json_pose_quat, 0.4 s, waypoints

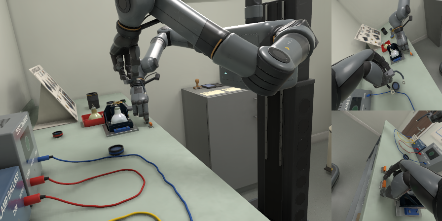R 475 -173 22, -1 0 -100, 38 92 0, 18, tips 17 23 124, 26 70 125, 6 44 75, -13 40 67. L 577 63 227, 0 0 -100, -18 98 0, 15, tips 17 -31 123, 25 -62 125, 6 -62 124, -14 -43 56. Base. Camera 784 790 322, -37 -89 -26, -91 41 -10
{"right": {"position": [0.475, -0.173, 0.022], "rotation": [0.003, -0.194, -0.981, -0.001], "gripper": 0.018, "thumb": [0.017, 0.023, 0.124], "index": [0.026, 0.070, 0.125], "middle": [0.006, 0.044, 0.075], "ring": [-0.013, 0.040, 0.067]}, "left": {"position": [0.577, 0.063, 0.227], "rotation": [0.001, 0.090, -0.996, -0.002], "gripper": 0.015, "thumb": [0.017, -0.031, 0.123], "index": [0.025, -0.062, 0.125], "middle": [0.006, -0.062, 0.124], "ring": [-0.014, -0.043, 0.056]}, "base": [0.000, 0.000, 0.000]}

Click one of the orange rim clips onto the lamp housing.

{"right": {"rotation": [0.002, -0.194, -0.981, -0.001], "gripper": 0.009, "thumb": [0.017, 0.029, 0.124], "index": [0.026, 0.066, 0.125], "ring": [-0.013, 0.041, 0.067]}, "left": {"position": [0.576, 0.063, 0.227], "gripper": 0.001, "thumb": [0.019, -0.050, 0.117], "index": [0.025, -0.051, 0.121], "middle": [0.005, -0.055, 0.121], "ring": [-0.013, -0.043, 0.056]}}
